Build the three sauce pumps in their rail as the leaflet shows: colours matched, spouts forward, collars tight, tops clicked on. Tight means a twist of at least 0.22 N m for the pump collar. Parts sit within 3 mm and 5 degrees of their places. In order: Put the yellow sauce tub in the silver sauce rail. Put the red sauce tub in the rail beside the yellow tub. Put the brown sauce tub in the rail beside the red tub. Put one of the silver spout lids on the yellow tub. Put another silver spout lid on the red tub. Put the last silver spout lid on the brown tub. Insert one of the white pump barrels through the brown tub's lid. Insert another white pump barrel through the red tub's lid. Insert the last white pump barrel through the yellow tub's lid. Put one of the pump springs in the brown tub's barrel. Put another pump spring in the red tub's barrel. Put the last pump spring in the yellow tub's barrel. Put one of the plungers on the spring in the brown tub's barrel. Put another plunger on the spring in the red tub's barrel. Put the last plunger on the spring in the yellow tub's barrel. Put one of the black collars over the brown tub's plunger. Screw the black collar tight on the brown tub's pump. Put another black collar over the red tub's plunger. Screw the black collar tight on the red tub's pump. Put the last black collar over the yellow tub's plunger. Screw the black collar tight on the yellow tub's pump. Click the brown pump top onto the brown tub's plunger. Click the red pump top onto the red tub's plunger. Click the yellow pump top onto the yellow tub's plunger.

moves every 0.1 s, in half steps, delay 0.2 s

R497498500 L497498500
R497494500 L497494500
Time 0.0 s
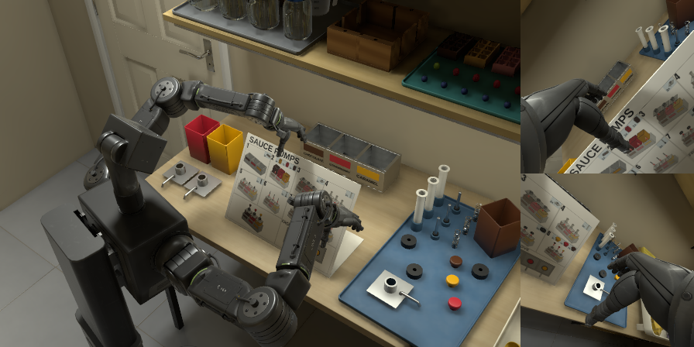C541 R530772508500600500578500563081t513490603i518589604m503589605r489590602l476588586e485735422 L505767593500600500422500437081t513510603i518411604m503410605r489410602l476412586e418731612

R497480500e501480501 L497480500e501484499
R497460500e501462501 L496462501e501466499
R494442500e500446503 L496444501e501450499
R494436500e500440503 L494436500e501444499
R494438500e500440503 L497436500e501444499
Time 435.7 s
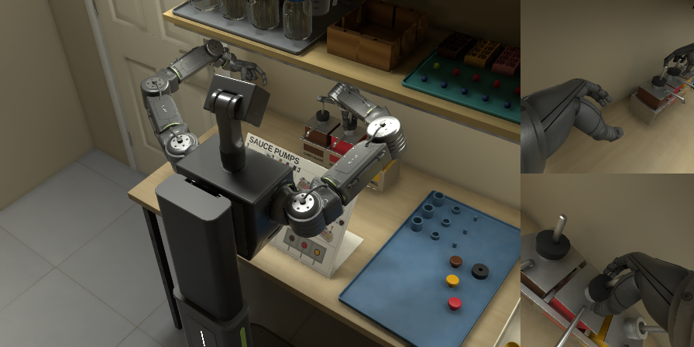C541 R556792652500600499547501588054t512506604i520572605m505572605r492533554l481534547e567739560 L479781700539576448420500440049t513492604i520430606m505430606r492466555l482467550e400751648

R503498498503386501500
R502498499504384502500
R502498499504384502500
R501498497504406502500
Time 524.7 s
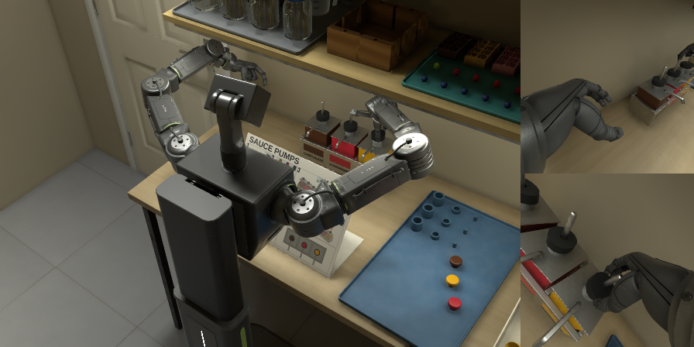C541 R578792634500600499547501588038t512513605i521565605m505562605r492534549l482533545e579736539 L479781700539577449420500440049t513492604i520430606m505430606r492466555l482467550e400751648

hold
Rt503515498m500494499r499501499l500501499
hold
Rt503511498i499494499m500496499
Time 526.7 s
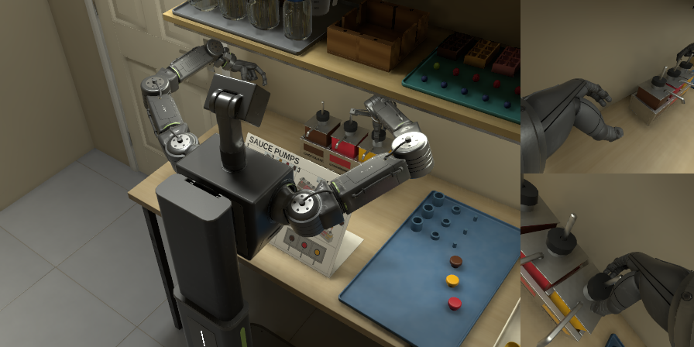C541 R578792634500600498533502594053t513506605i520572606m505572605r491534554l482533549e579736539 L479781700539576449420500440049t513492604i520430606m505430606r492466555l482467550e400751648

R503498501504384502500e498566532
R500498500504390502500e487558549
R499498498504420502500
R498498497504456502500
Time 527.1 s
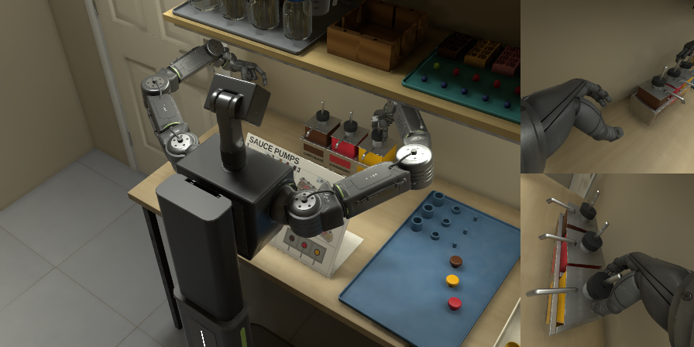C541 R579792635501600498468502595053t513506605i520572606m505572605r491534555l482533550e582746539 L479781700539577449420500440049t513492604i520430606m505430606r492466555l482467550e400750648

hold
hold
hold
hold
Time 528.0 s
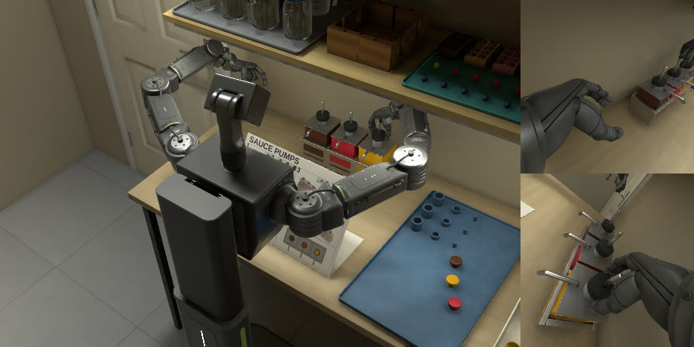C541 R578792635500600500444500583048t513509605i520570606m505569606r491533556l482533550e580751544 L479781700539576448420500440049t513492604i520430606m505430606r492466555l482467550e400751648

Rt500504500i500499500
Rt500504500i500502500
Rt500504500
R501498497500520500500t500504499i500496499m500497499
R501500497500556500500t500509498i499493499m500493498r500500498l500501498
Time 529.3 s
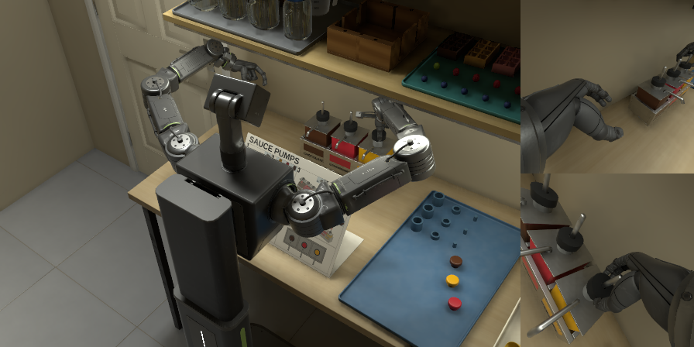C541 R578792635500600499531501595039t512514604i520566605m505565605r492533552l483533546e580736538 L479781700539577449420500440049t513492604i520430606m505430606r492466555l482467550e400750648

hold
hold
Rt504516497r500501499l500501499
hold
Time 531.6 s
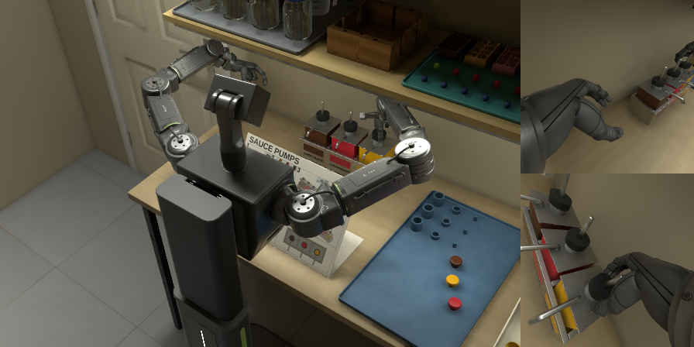C541 R578792635500600498502502600054t513506604i520573605m505572605r492534555l482533550e581740538 L479781700539577449420500440049t513492604i520430606m505430606r492466555l482467550e400751648

R498500497503420505500
R498500497504456502500
R498498497
hold
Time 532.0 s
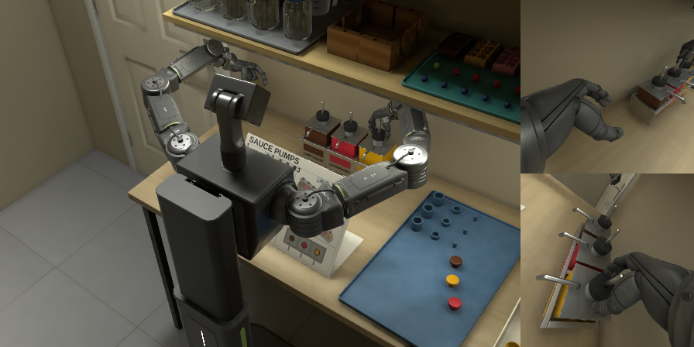C541 R578792635499600499448501585054t513506604i520573605m505572605r492534555l482533550e580749543 L479781700539577449420500440049t513492604i520430606m505430606r492466555l482467550e400751648

hold
hold
hold
Re499518505
Re499530510
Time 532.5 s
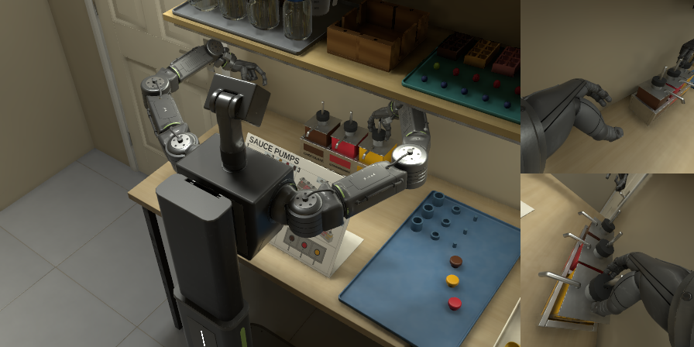C541 R578792635500600500444500583054t513506604i520573605m505572605r492534555l482533550e580750544 L479781700539577449420500440049t513492604i520430606m505430606r492466555l482467550e400751648

Re499534505
hold
hold
hold
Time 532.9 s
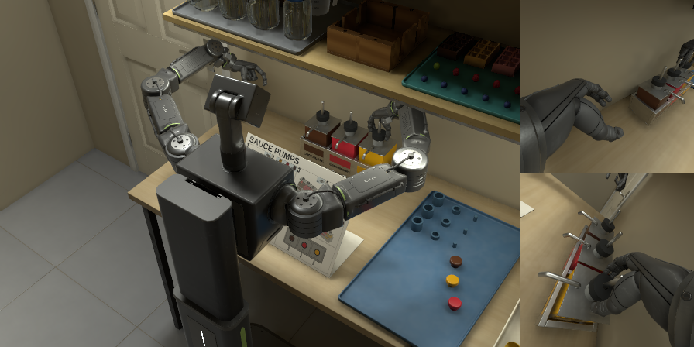C541 R578792635500600500444500583054t513506604i520573605m505572605r492534555l482533550e580753544 L479781700539577449420500440049t513492604i520430606m505430606r492466555l482467550e400751648

hold
Rt500501500i500499500m500499500
Rt500505500i500495500m500495500
Ri500495500
Rt500505500i500495500m500495500
Rt500505500i500495500m501500500
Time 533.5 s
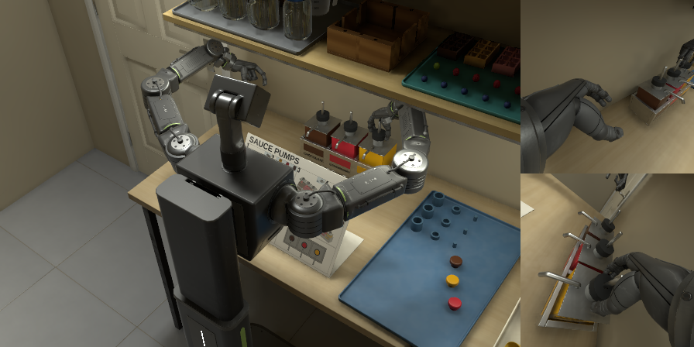C541 R578792635500600500444500583051t513507604i520571605m505571605r492534555l482533550e580755544 L479781700539576449420500440049t513492604i520430606m505430606r492466555l482467550e400751648

Ri500495500
Rt499500500i499500500m500502500
R501498495500522500500t500505500i499497500m500496500
R501500495499556498500t501510499i499494500m500493499r500500498l501500498
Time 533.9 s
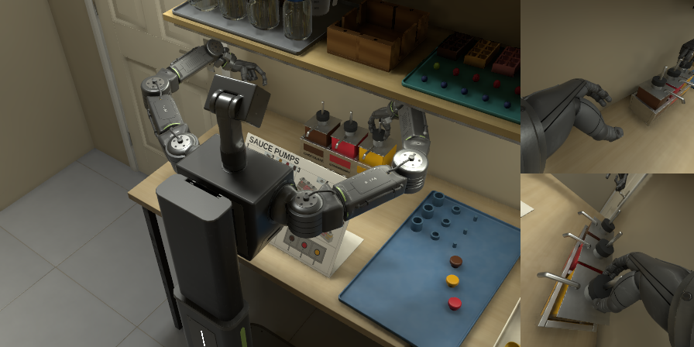C541 R578792635500600500444500583043t513512605i520567605m506569605r492534555l482533550e580755544 L479781700539576448420500440049t513492604i520430606m505430606r492466555l482467550e400751648

R501500495499586498500t502515498i499491499m500491498
R501500495500602500500r500500497
R501500495503608501500t502515497i499490498m499492498l501500498
R500500496503608501500r500500498
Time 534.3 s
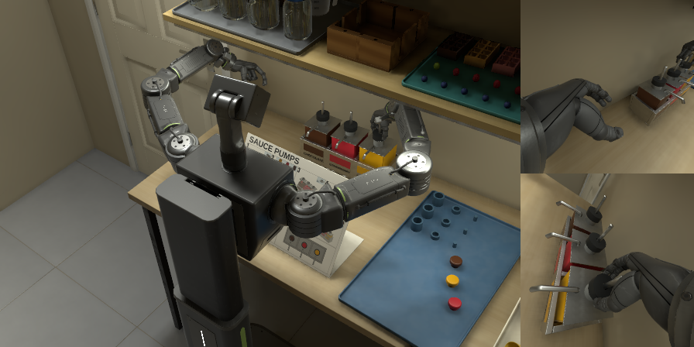C541 R578792635501600498474502597040t512514605i520566606m505567605r492534554l483533548e582753540 L479781700539576448420500440049t513492604i520430606m505430606r492466555l482467550e400751648

R500500496502608499500r500500498l500500498
R500500496502610499500r500500498l500500498
R501498497502588499500
R501498497502554499500r500500498l500500498
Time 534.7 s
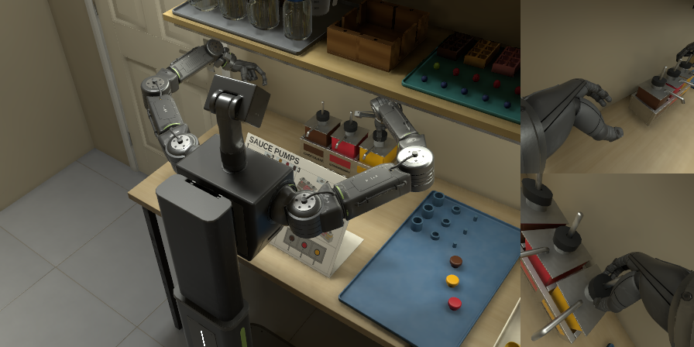C541 R579792635500600499536501593039t512514604i520566605m505566605r492534551l483533546e582746537 L479781700539576448420500440049t513492604i520430606m505430606r492466555l482467550e400751648

hold
Rt502510499i499493500m501496500r500501498l500501499
Rl500501499
Ri499493499
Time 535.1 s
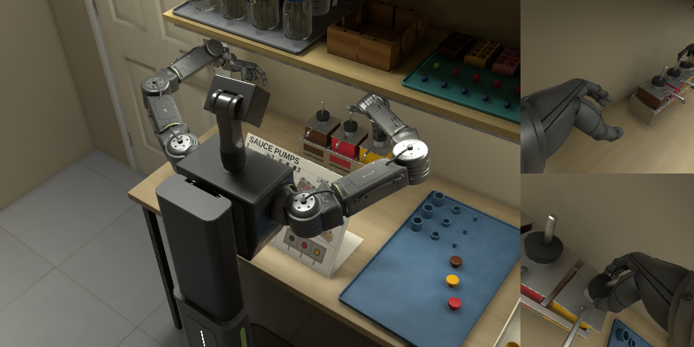C541 R579792635500600500563501578039t512514604i520566605m505566605r492534549l482533544e580744541 L479781700539576448420500440049t513492604i520430606m505430606r492466555l482467550e400751648

Rt501508499i499495499m500497499
Rt500502500i500499500m500499500
Rt500499500i500501500m500501500
Rt500499500i500502500m500502500l500500501
Rt500498500i500502500m500502500
Rt500498500i500503500m500503500
Rt500494500i500505500m500505500r500500502l500500501
Rt500495500m500503500r500498503l500499503
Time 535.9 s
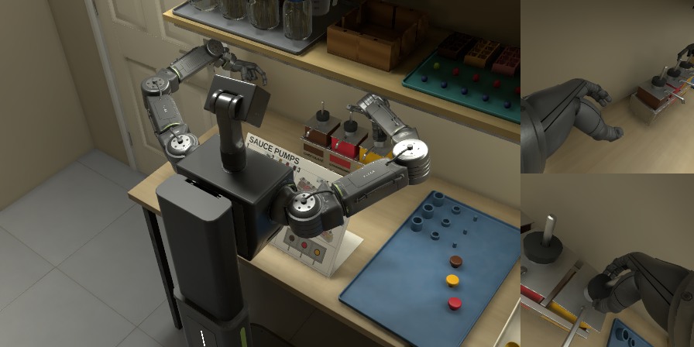C541 R579792635500600499563501578045t513511605i520568606m505569605r492535548l482534544e580744541 L479781700539576449420500440049t513492604i520430606m505430606r492466555l482467550e400751648

Rm500502500r500499505
Rt500499500l500500503
R498500497500492500500l500500502
R498500497500462500500r500500502l500500503
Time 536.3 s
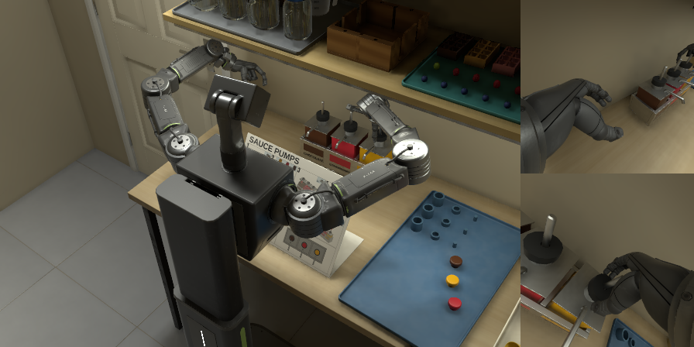C541 R579792635500600499563501578054t512506605i520573605m505572605r492533552l482533547e580744541 L479781700539576448420500440049t513492604i520430606m505430606r492466555l482467550e400751648

R500498496500428500500r500500502e514512473
R501498495501404502500
R502498496501394502500
R502498496503392501500
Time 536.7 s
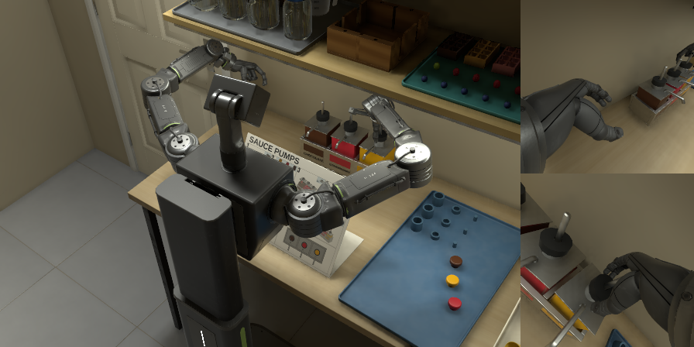C541 R578792635500600498542501591054t512506605i520573605m505572605r492534555l482533550e581745539 L479781700539576448420500440049t513492604i520430606m505430606r492466555l482467550e400751648

R502498499503392501500
R501498497504390502500
R499498498504398502500
R498498497504428502500
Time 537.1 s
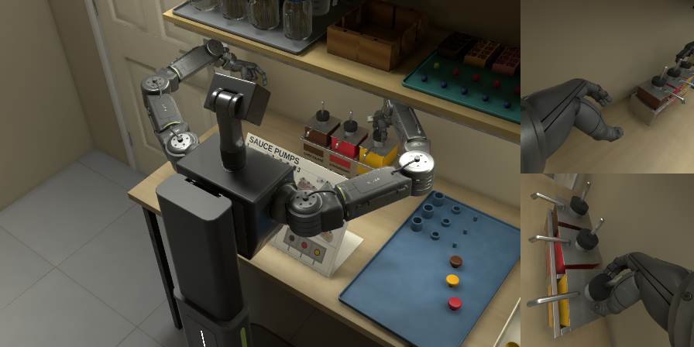C541 R579792634501600498481502598054t512506605i520573605m505572605r492534555l482533550e583750537 L479781700539577449420500440049t513492604i520430606m505430606r492466555l482467550e400750648

hold
hold
hold
hold
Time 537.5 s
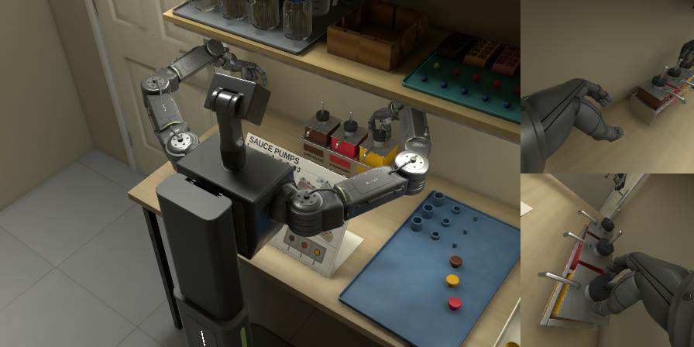C541 R578792634500600500445500583054t512506605i520573605m505572605r492534555l482533550e580755543 L479781700539577449420500440049t513492604i520430606m505430606r492466555l482467550e400750648

R501500497m500499500
Rt500505500i500495500m500495500
hold
Rm500495500
Rt500504500i500495500m500495500
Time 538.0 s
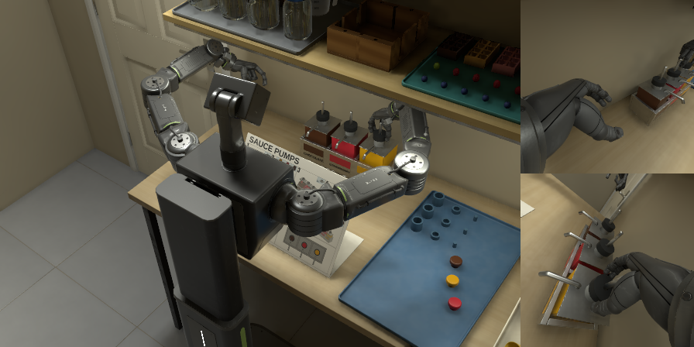C541 R579792634500600500445500583052t512507605i520572605m505571605r492534555l482533550e580755544 L479781700539576449420500440049t513492604i520430606m505430606r492466555l482467550e400750648

Rt500504500i500495500m500499500
Rt500504500i500495500
R500498496500522500500t500503499i499499499m500497499
R500500496500556500500t501508499i499496499m500494498r500500499l501500499e513480471
R501500497500586500500t501514498i499493499m500491498r500500497l501500498e515466459
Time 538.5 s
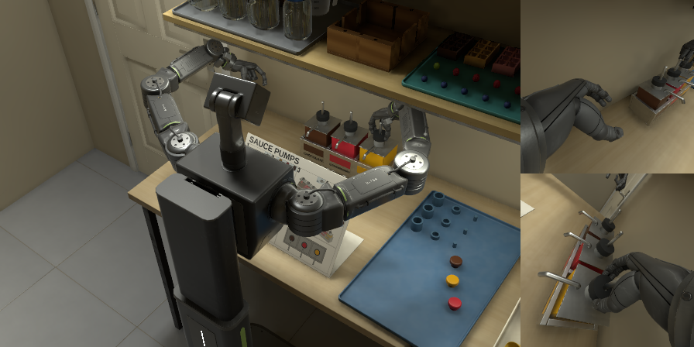C541 R578792635500600500445500583043t512512605i521566606m505568606r492534555l482533550e580755544 L479781700539576448420500440049t513492604i520430606m505430606r492466555l482467550e400750648

R500498496502602499500t502515498
R500498496502606499500t502515498i499492499m500491499l501500498
R501498497503608501500i499491499r500500498l500500498
R501498497503608501500r500500498l500500498
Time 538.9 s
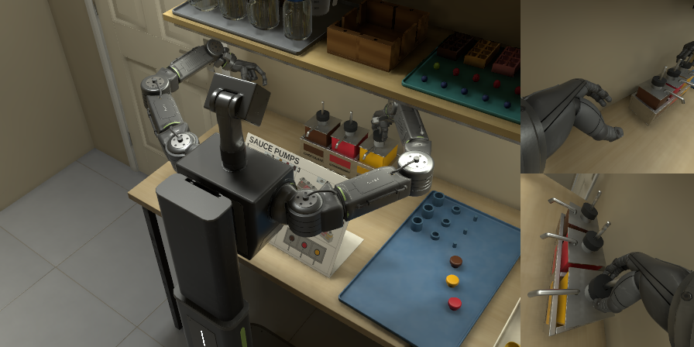C541 R579792635500600499482501598040t512513604i520565605m506566605r492534553l483533548e583750538 L479781700539576448420500440049t513492604i520430606m505430606r492466555l482467550e400750648

R499500498502610499500r500500498l500500498
R499498498502588499500m499492498r499500498l500500498e480474537
R499498498502554499500
Rr500501498l500501498
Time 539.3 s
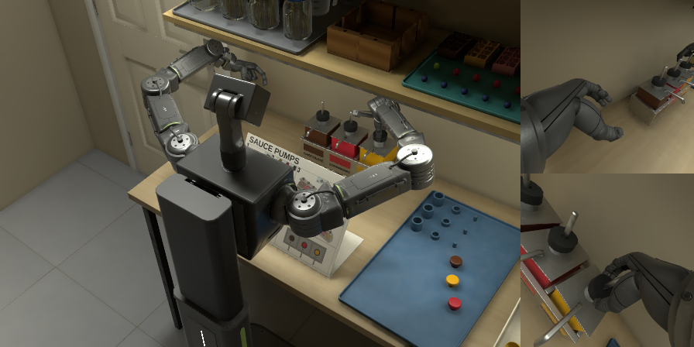C541 R579792635499600499543501590040t512513605i521565605m506566605r492533551l482533546e582744538 L479781700539576448420500440049t513492604i520430606m505430606r492466555l482467550e400751648

hold
hold
hold
Rt502511499i499495500m500495499
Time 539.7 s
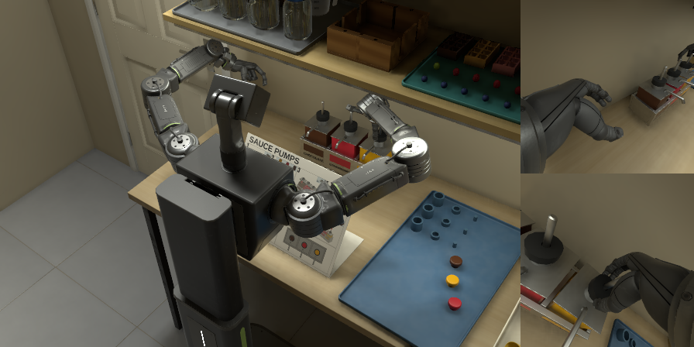C541 R579792635500600500563500578040t512513605i521565605m505565605r492534548l482534544e580742541 L479781700539576448420500440049t513492604i520430606m505430606r492466555l482467550e400751648

Rt500503500i500498500m500498500
Rt500499500i500501500m500501500
Rt500499500i500501500m500501500
R501500497t500498500i500502500m500502500
Rt500498500i500503500m500503500
Rt500495500i500506500m500506500r500500502l500500501
Rm500504500r500498502
Ri499503500r500499505l500499504
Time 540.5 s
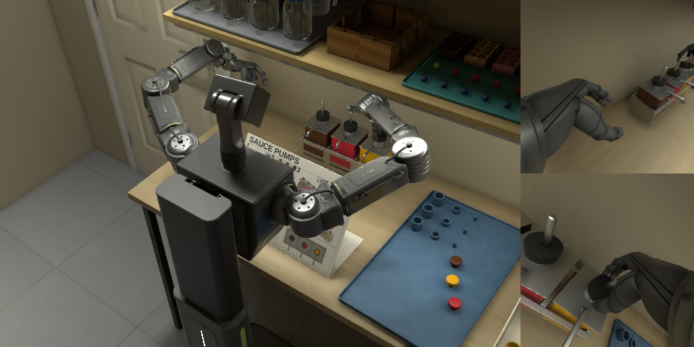C541 R579792635500600500563500578045t512510605i521567606m505568606r492534548l482534544e580742541 L479781700539576449420500440049t513492604i520430606m505430606r492466555l482467550e400751648

Rt501499500l500499503
R500498496500492500500
R500498496500462500500r499501503l500500503
R502500496500428500500
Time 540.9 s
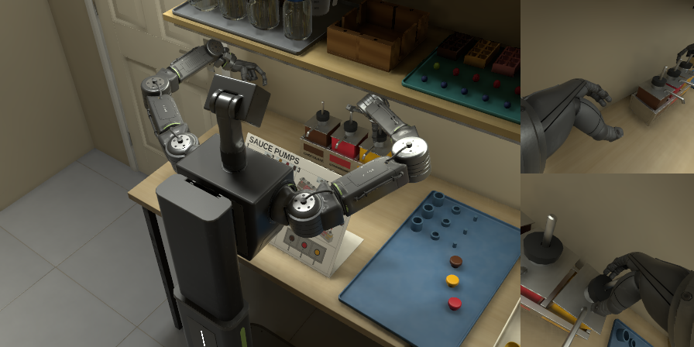C541 R579792635500600500563500578054t512506605i520572606m505572606r492533553l482533547e580742541 L479781700539576449420500440049t513492604i520430606m505430606r492466555l482467550e400751648

R504500495500404500500
R505500497500394500500
R503498498503392501500
R503498498503392501500
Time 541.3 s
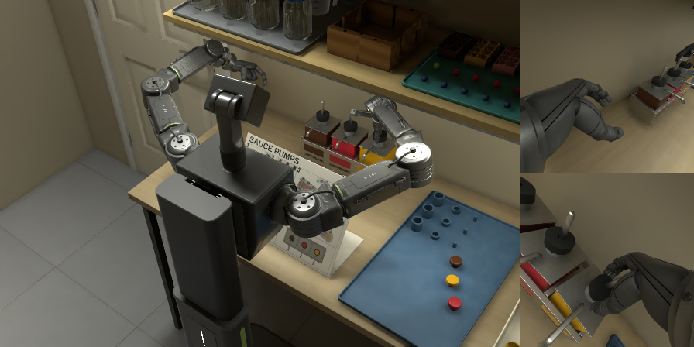C541 R579793635500600499535501594054t513506605i520572606m505572606r491534555l482533550e582745538 L479781700539576448420500440049t513492604i520430606m505430606r492466555l482467550e400751648

R503496498503392501500e489538537
R501498497503398501500e481530551
R499496498504428502500
hold
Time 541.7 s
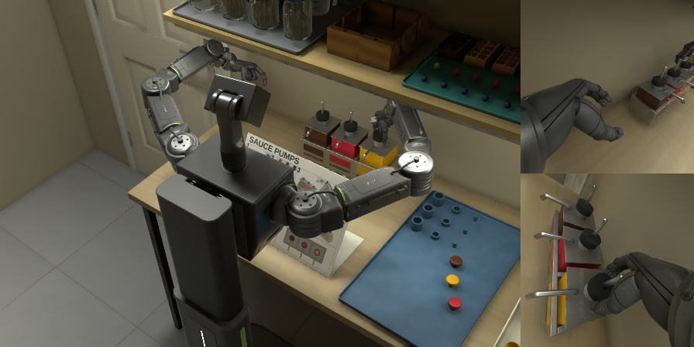C541 R579793635501600498473502596054t513506605i520572606m505572606r491534556l482533550e582752539 L479781700539577449420500440049t513492604i520430606m505430606r492466555l482467550e400751648

hold
R500500496500496500500
R500500496
hold
